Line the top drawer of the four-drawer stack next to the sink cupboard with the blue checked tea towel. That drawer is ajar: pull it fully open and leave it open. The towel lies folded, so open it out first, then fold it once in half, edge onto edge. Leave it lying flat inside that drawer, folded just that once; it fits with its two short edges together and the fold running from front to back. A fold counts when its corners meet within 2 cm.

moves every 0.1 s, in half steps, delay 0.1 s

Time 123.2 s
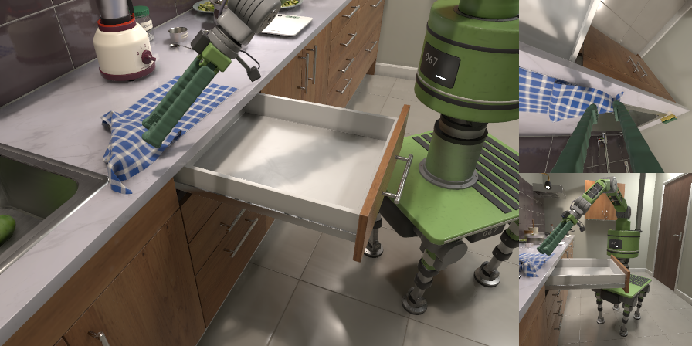C538 R442614435433572482520495402040e570509490

R550480600499522467500
R548482600499524467500
R544490598499524467500
R539496596499524467500
R535504594500524465500
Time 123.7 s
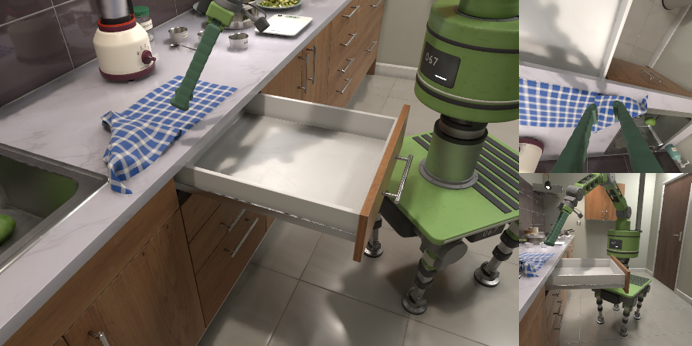C538 R455610462452588493497490401040e573494501

R532512592500524465500
R531516590499524467500
R531518590498522469500
R531516590498522469500
R530518592498524469500
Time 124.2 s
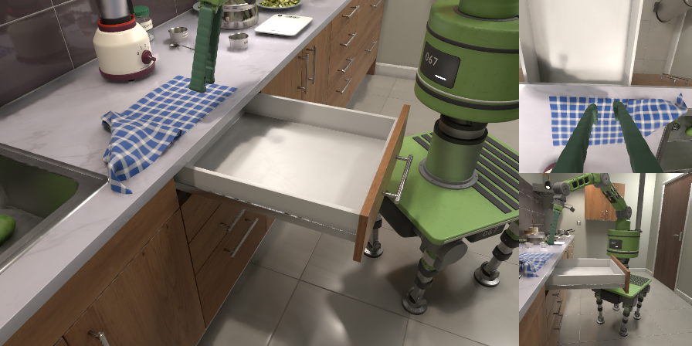C538 R463613487479598499473493404040e568496512

R526518595499522471500
R526520601500518476496
R523520606500510485500
R520522605501504492495
R516524583502502496500
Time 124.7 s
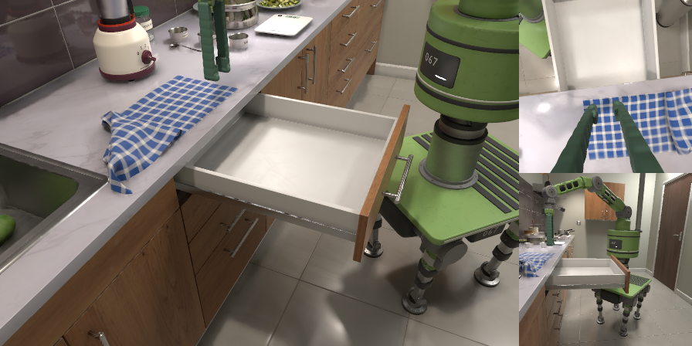C538 R470618514499600499458499409040e561504525

R509526559
R503518532
hold
hold
hold
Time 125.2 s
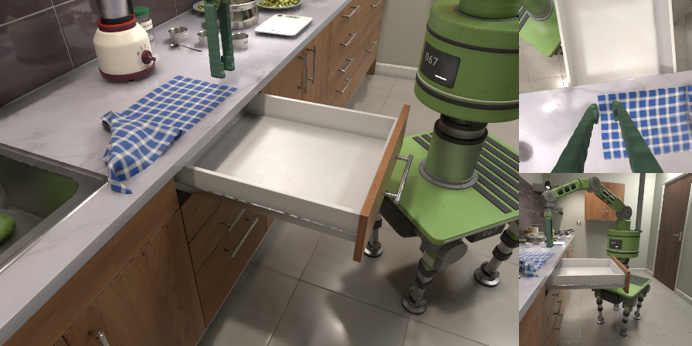C538 R471622525500600500457500410035e560503532

hold
hold
R502534495
R505566489
R504566491
R502542496
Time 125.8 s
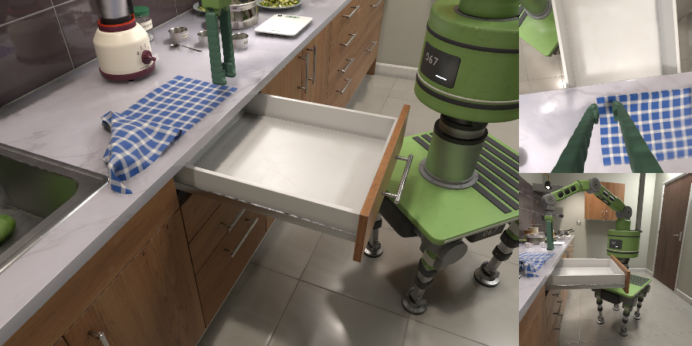C538 R472629524500600500457500410035e559506531

R502518501
hold
R500504500
R500504500500500500490
R500504500500500500490
R500504500500500500490
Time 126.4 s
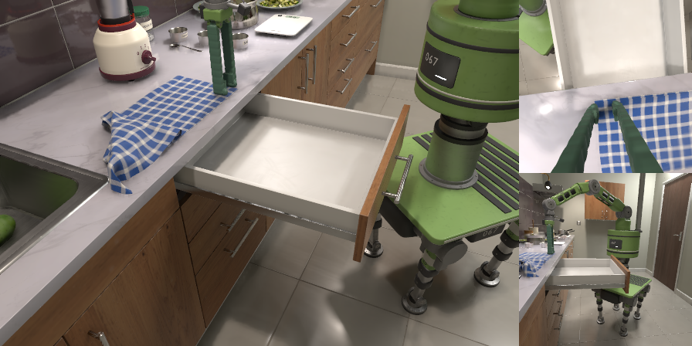C538 R472634523500600500457500410035e558509530

hold
R500504500500500500490
R502504501500500500490
R502504501500500500490
R500504500500500500490
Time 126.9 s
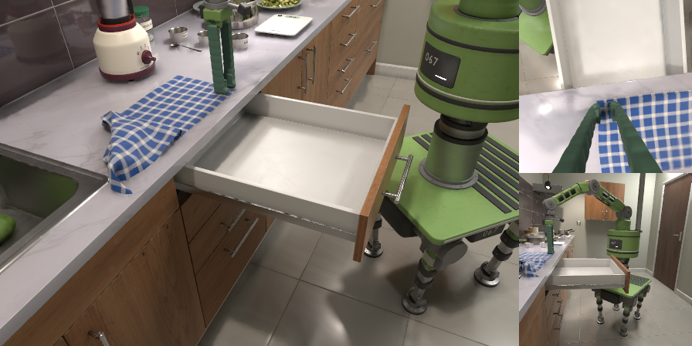C538 R472634523500600500457500410020e558508531

R501504498501500498492
R501504498501500498494
hold
hold
hold
